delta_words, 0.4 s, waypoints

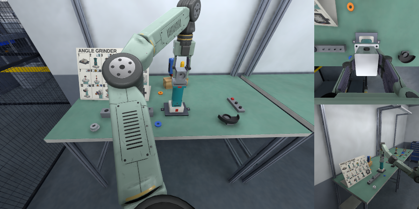R 116 241 545, 0 100 -1, 100 0 3, 46. Base. Head 9 39. Camera 481, 0 63 78, 100 0 0

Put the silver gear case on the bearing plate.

R right 2 near 2 close 10 B500500500
